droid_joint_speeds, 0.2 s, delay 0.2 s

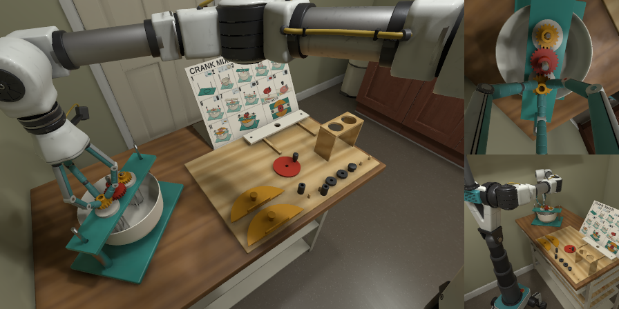R joints 83 16 -84 58 -98 90 49, 644 -14 183, 0 0 -100, -99 13 0, 14, tips 0 -13 199, 12 7 199, -12 7 199. Torso joints 491. Base. Camera 216 132 616, 35 -62 -70, -89 -45 -5

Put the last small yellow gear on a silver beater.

[-0.03, 0.00, -0.01, 0.00, -0.02, -0.03, 0.00, 1.00, 0.000, -0.008, 0.001, 0.008, 0.006, 0.005, -0.010, 0.004, 0.002, 0.000, 0.000, 0.000, 0.00]
